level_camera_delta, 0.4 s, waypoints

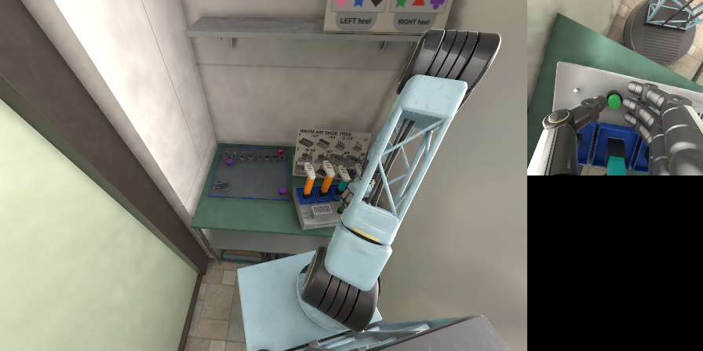R 462 842 496, 0 98 -18, -95 -5 -30, 25, tips 0 -25 174, 30 29 178, 0 23 179, -30 28 178. Base. Camera 951, 0 77 64, 100 0 0

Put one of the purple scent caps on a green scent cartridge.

R496357502500501500527t500486501i500509500m500513499r500509500 B500500500
